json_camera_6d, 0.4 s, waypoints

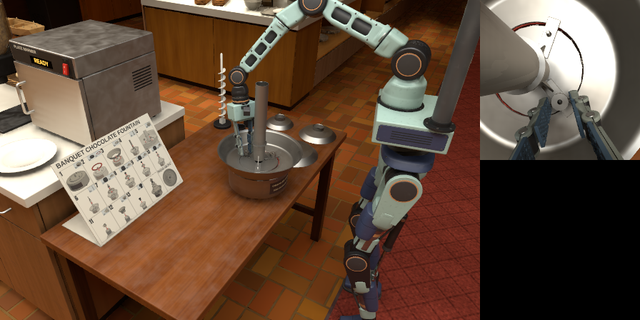R 21 -45 1510, 9 93 36, -87 25 -42, 31. Base. Camera 923, 1 -84 -54
{"arm": {"position": [0.021, -0.045, 1.510], "rotation": [0.478, 0.276, -0.834, -0.873, 0.252, -0.417], "gripper": 0.031}, "base": [0.000, 0.000, 0.000]}

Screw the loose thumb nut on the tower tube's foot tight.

{"arm": {"position": [0.019, -0.044, 1.508], "rotation": [0.832, 0.093, -0.546, -0.524, 0.454, -0.721], "gripper": 0.031}, "base": [0.000, 0.000, 0.000]}
